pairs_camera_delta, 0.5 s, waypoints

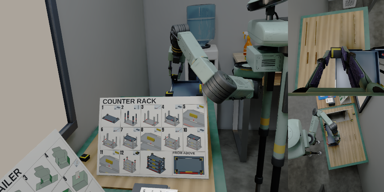R 160 -119 1372, -2 69 72, 98 16 -13, 32. Base. Camera 627, -7 -94 -33

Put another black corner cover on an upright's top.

position x=-6 y=+4 z=+3 rotation rx=-1.2 ry=+2.6 rz=-6.7 grip=-32 | base forward=+0 left=+0 turn_left=+0.0
